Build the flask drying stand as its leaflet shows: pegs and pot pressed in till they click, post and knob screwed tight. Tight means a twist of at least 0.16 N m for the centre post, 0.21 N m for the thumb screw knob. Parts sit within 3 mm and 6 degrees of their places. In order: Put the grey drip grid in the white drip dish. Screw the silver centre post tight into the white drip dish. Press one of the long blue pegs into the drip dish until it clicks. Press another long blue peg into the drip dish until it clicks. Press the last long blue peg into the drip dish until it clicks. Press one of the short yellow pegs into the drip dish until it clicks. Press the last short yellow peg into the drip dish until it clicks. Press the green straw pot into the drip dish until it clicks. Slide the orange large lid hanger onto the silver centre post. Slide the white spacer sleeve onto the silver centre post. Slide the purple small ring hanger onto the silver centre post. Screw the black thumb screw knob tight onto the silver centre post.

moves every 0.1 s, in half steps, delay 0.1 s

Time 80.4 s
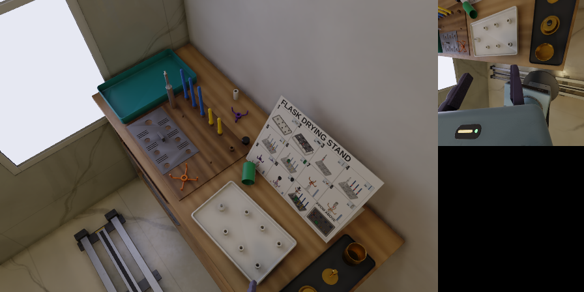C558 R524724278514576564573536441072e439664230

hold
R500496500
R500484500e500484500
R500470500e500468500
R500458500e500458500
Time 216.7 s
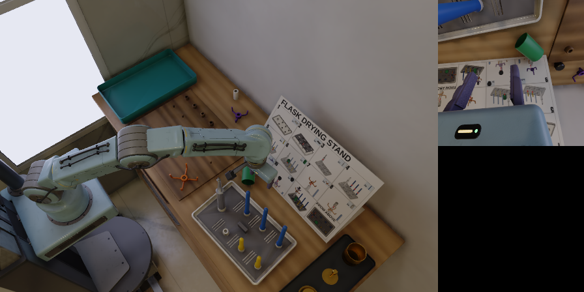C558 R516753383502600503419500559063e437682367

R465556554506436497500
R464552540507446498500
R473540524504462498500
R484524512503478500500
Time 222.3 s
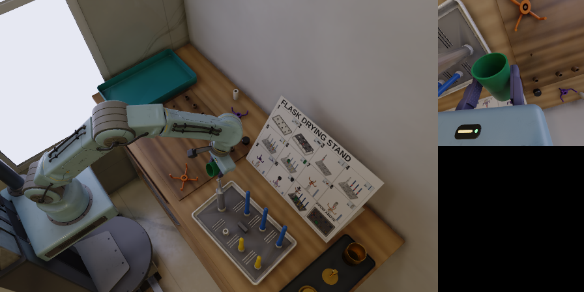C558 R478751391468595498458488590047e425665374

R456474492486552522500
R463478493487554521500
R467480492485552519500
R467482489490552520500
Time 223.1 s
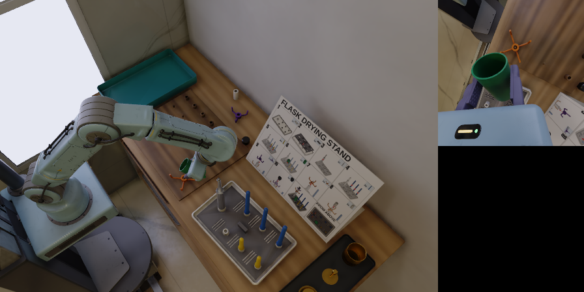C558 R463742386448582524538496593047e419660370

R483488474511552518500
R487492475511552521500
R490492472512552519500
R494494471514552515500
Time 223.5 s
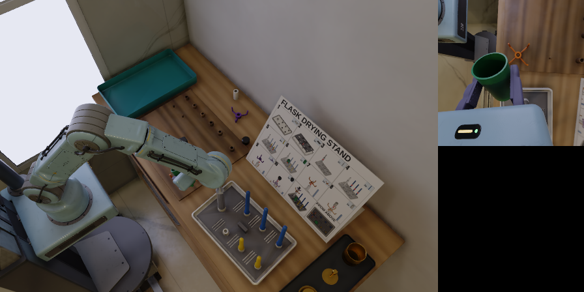C558 R460740381451573548568497573047e417659365

R497496470516554512500
R501498472519552509500
R506498470520552505500
R511502467520554505500
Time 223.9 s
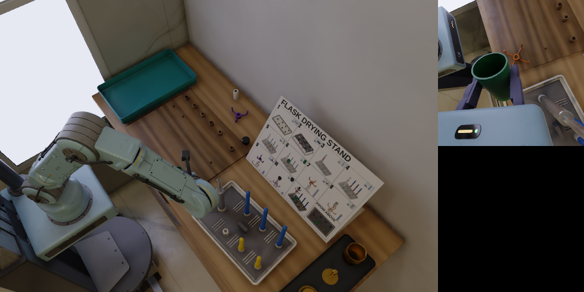C558 R459739375470561573591496541046e415657357

R515504465519554506500
R522508463519552506500e495504463
R526510462520552505500e500508465
R532512462521552497500
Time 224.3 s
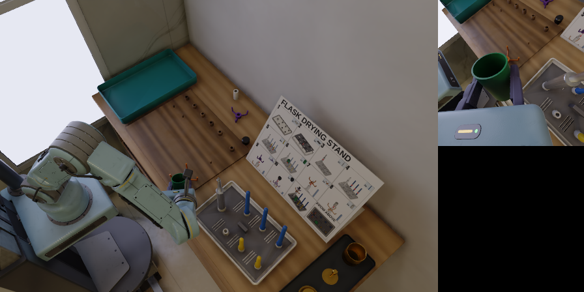C558 R463740368501549587600497501046e413657350

R538516464519554490500
R549522461518554489500
R560528457516554488500
R568536454516554488500
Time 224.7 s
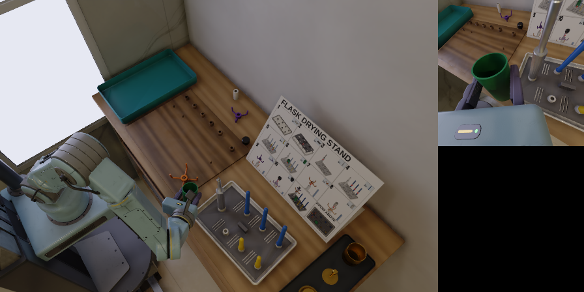C558 R473744359538535586592494461046e415660345

R570536452516554488500
R574538451516554488500
R573538452516552488500
R564534458516548488500
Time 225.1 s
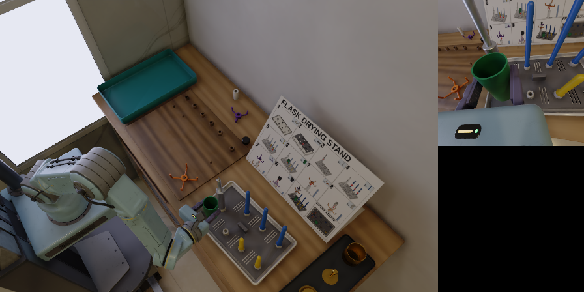C558 R490753347575518563565494424046e424672340

R553528465514540491500
R536520475508528494500
R523512486505518494500
R511504497503508497500
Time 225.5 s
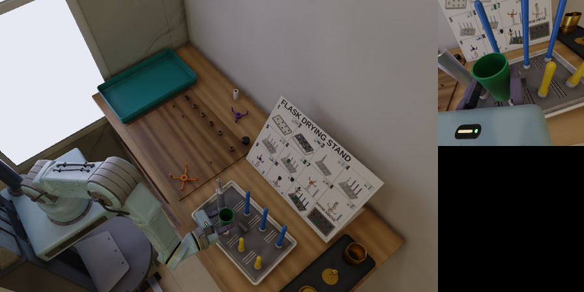C558 R499758341589509546546497411046e429679339

hold
hold
R500500500
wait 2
R496504496
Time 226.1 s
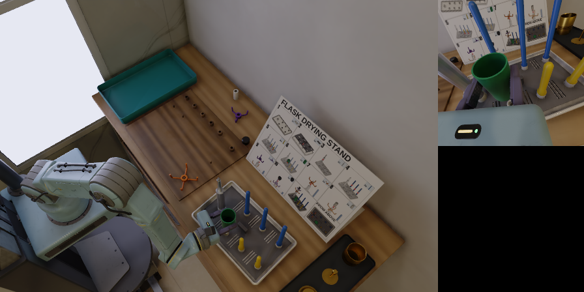C558 R499758341589509545545497411046e430679339

R492508490
R489514485
R488516484
R491516489
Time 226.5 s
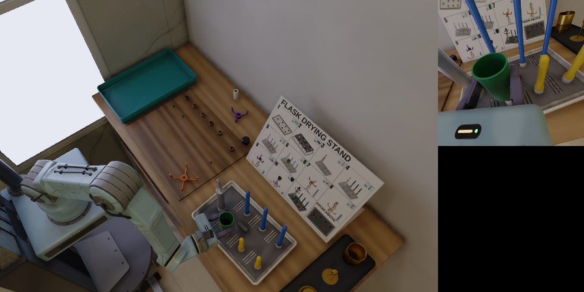C558 R497761338589509545545497411046e430681336

R494516495
R499518499
R500518500
R501518501
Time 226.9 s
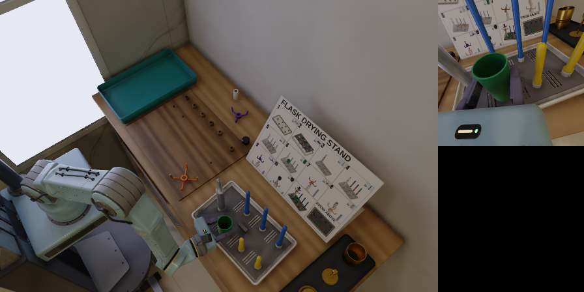C558 R496764338589509545546498411047e431684335

R500520500
R500520500
R500520500
hold
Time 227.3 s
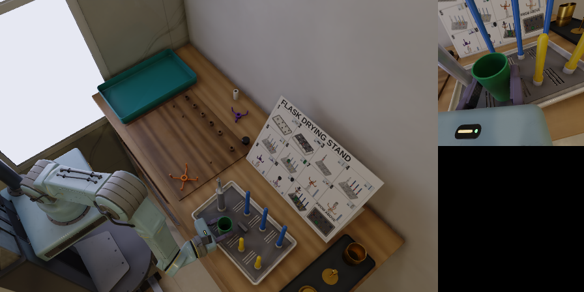C558 R496767338589508545545498411046e432686334

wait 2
R501508499
R501504499
R501502499
R501498499
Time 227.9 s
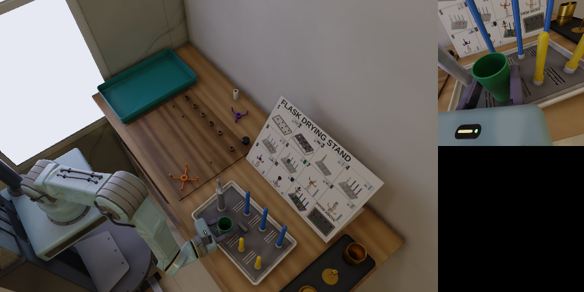C558 R496767338589509545546498411046e432686334

hold
hold
R500498497499500499515
R500498497499500499514
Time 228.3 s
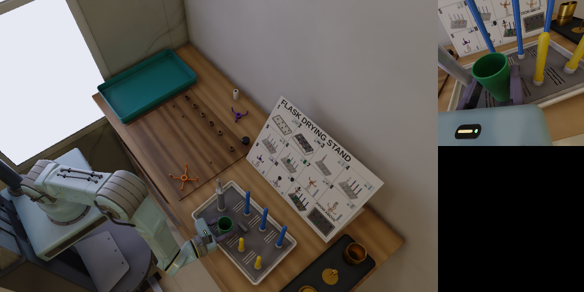C558 R496767338589509545546498411048e432686334

hold
hold
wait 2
R497500497
R490500491
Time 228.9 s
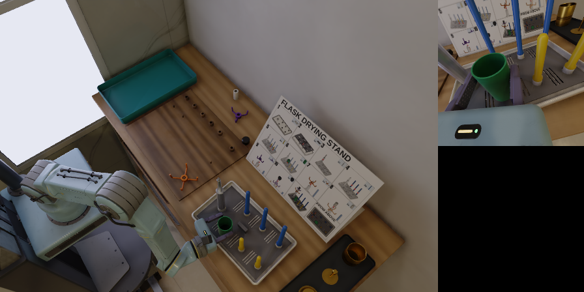C558 R496767338589509545546497411061e432686334

R474496482
R459488477501500501479
R447476484497500506500
R444466503492498515500
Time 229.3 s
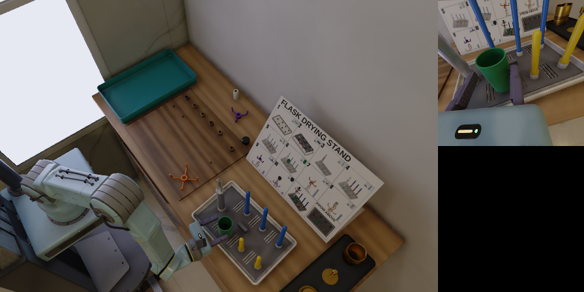C558 R491765334589509545546498411060e429684331

R449460535487494526500
R455462565482490538500
R456480584474490547500
R452500589470490551500
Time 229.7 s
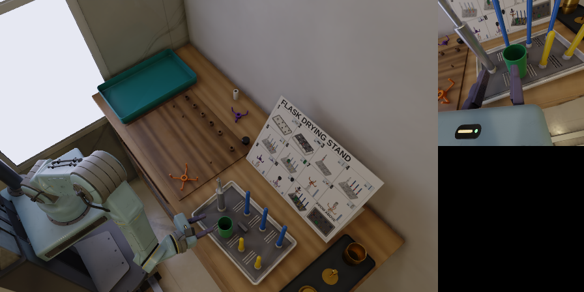C558 R480758341583529547549498413040e421667342

R449516589473490548500
R448524588475492542500
R451530585478494537500
R451534585480494531500
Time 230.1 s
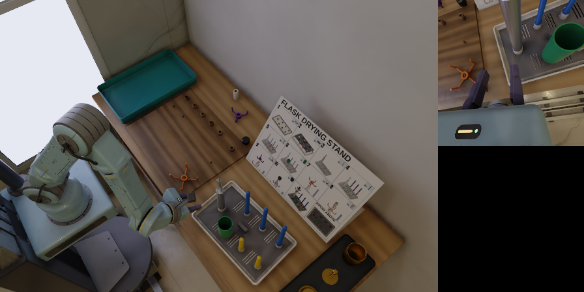C558 R468761361562567541556499417040e411653368

R452538583482494526500
R455538580484496523500
R458532573488496519500
R465528560489496515500
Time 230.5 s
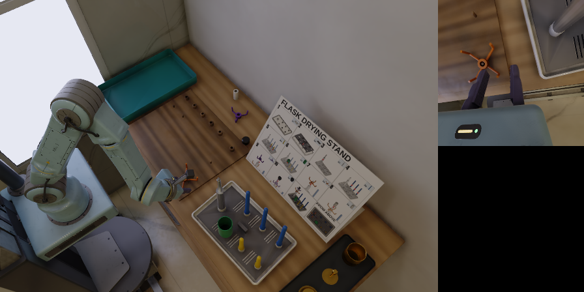C558 R457769379547582534559500419040e408652382

R475520542492498512500e496500529
R486512525496498507500e498500511
R493504510
hold
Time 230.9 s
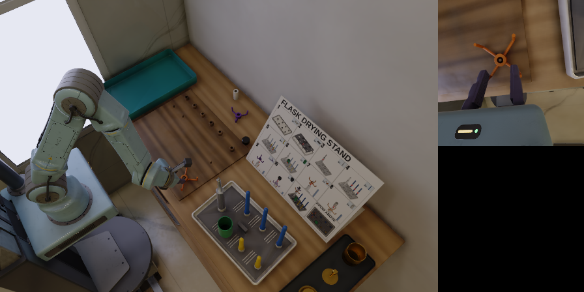C558 R453772387540586531561500420040e407652387

R500500500
hold
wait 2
R500508503
R500520506
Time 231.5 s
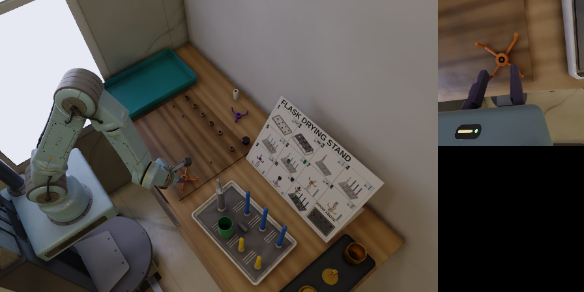C558 R453772387540586531561500421040e407652387

R505532510
R509536514
R509532514
R509526511
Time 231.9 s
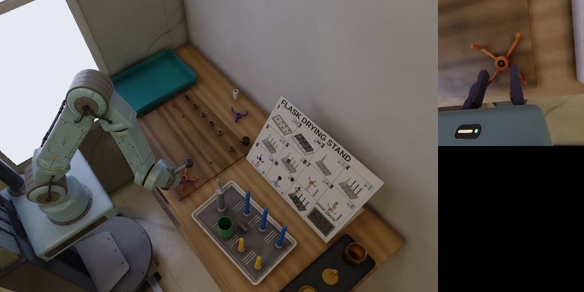C558 R454779390540586531561500421040e414659392

R506518508
R503512508
hold
hold
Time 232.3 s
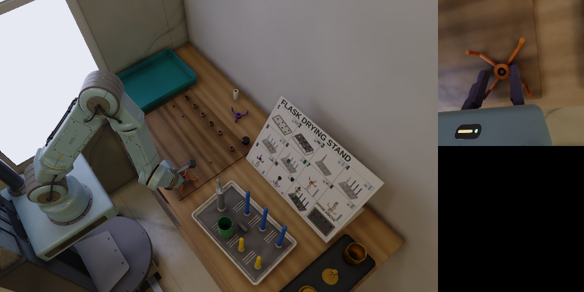C558 R455783391540586531561500421040e416661394

R500500500499500501460
hold
R500500500500500500500
hold
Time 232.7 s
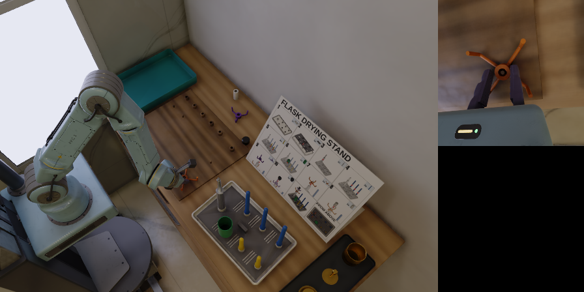C558 R455783392539587530561500421026e416661394

hold
hold
hold
hold
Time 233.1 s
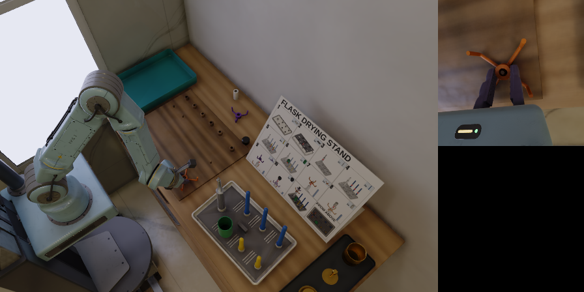C558 R455783391540587530561500421025e416661394

R500490500
R500478500
R500460500
R500452500
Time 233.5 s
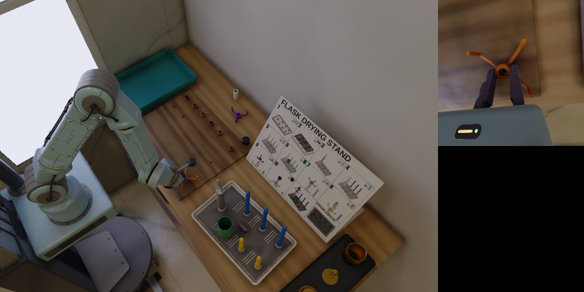C558 R455778391540587530561500421025e412657392

R500458500
R500472500
R500488500
R500496500
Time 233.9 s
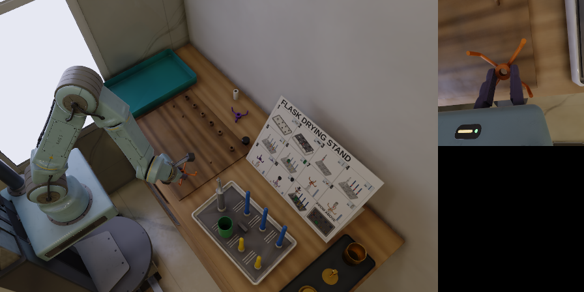C558 R455772391540587530561500421025e406652389

hold
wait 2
R506490497500496500500
R511478491500494500500
R520462483500490500500e480478450
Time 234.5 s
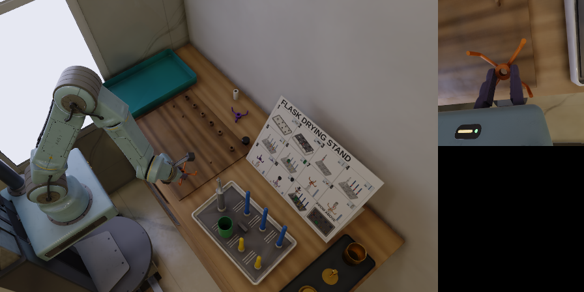C558 R456770391539587531562500422025e405651386

R527448479500484500500
R531438474500482500500
R531440477501482501500e477486487
R531440474500480500500e482490500
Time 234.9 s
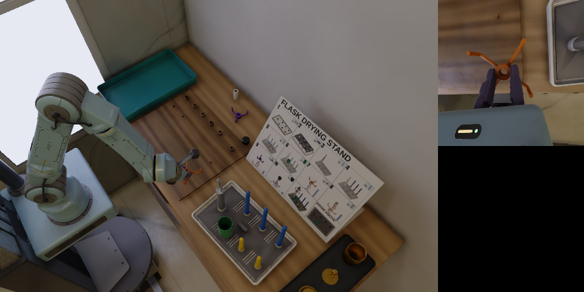C558 R462758386536586535570500429025e399646378

R534432471500472500500
R539422468500464500500
R542418465500460500500
R539418465500458500500
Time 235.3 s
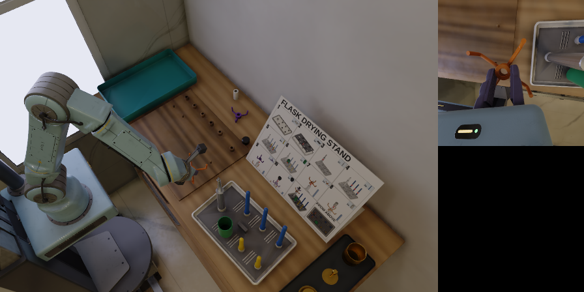C558 R468745381528586541582500443025e397645376

R539418465500460500500
R542420465500460500500
R545428462500458500500
R552438458503458500500
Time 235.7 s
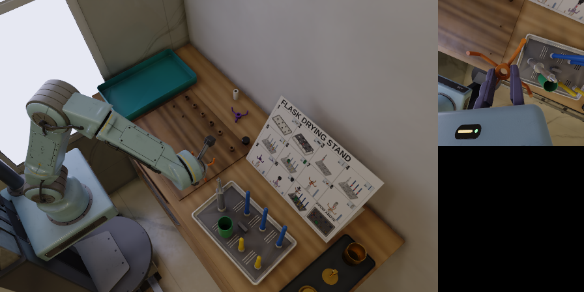C558 R477727373515587547595500470025e400646371

R556464456503470500500
R554490458501482499500
R541504470501488499500
R527506479
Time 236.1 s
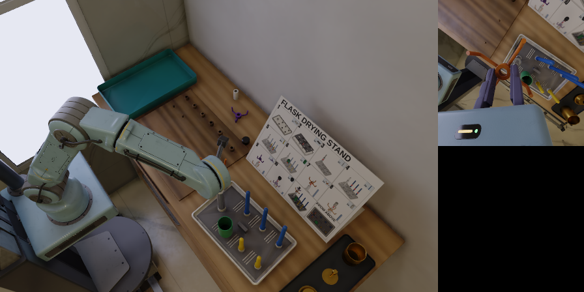C558 R488718363503587550600501492025e412654364

R512504489
hold
hold
hold
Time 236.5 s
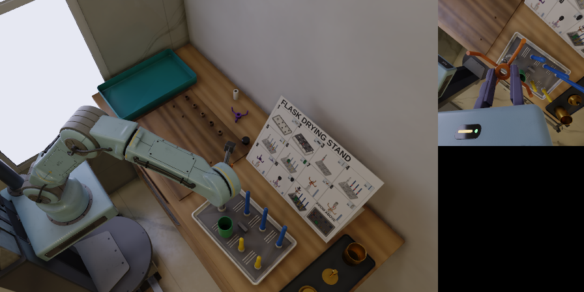C558 R492719360502586550600500495025e416657362

hold
R499506507500498500500
R498512511
R497518516
R497520516
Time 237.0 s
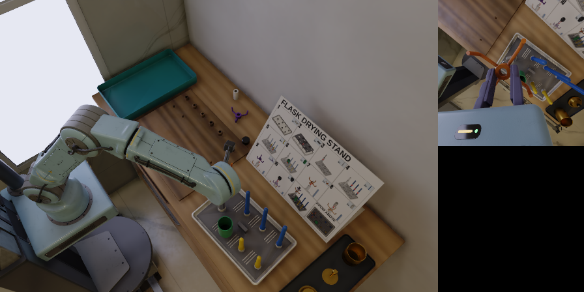C558 R491721362502586550600500496025e416657362

R499518510
R500516503
R500516500
R499516501
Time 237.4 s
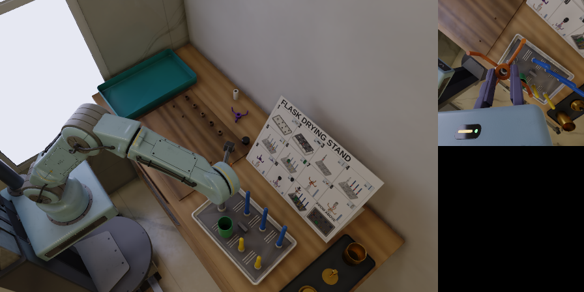C558 R491724364502586550600500496025e416658364

R500520500
R500526500
R500536500
R500544500
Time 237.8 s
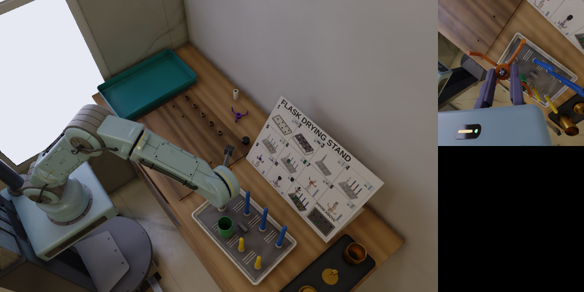C558 R491731364502586550600500496025e418659364

R500548500
R500548500
R500542500
R500536500
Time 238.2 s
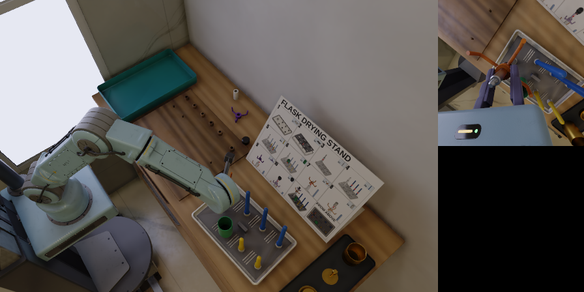C558 R491740364502586550600500496025e421661364

R500526500
R500516500
hold
R500502500
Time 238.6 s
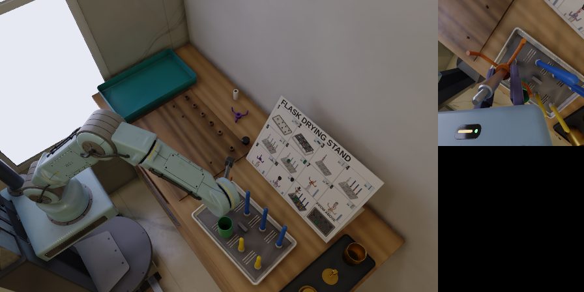C558 R491745364502586550600500496025e423663363

hold
hold
R501502501500500500514
R501502501500500500513
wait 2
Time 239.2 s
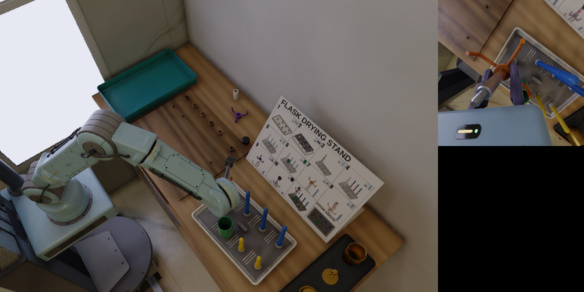C558 R491745364502586550600501496037e423663364

hold
hold
R503494497
R504488493
R503472484
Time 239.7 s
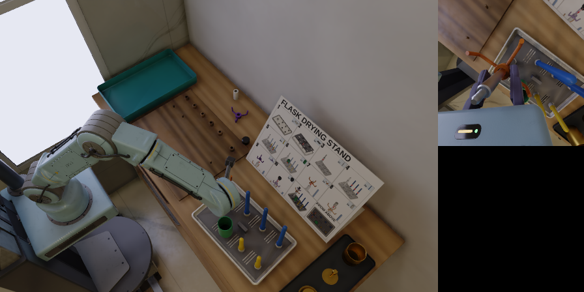C558 R492744364502586550600500496038e423663363

R502458483500498500504
R502456504496488499500
R500462535490476499500
R501482571484466499500
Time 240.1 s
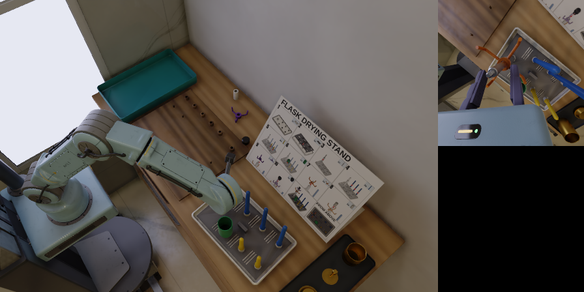C558 R492735365498588547600500505042e421662364

R501502592481458497500
R501514598480448493500
R501516592478438488500
R500520586475434486500
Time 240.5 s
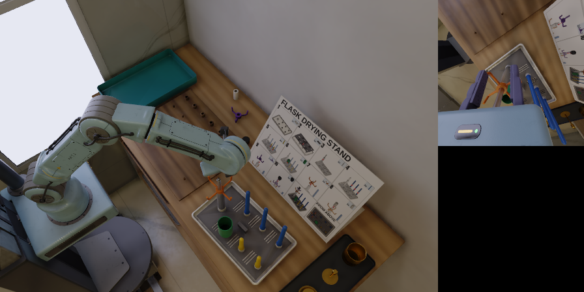C558 R492737384487595530590499543042e422663376

R503524589475432483500
R505526590478432480500
R505526590482432478500
R506526595485432475500
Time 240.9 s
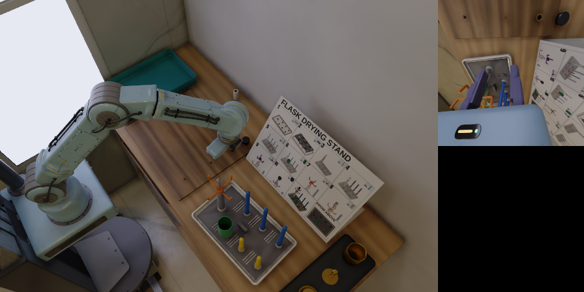C558 R493741401490599510563498578042e422664387

R508526596489434474500
R507528597490438475500
R507528600492444476500
R507530606497450479500
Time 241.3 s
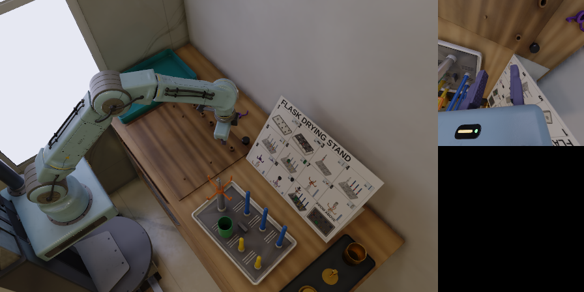C558 R495748426509600499513500599042e419667401

R507532603503458481500
R505532602503464484500
R504532603505468486500
R505532605505470486500
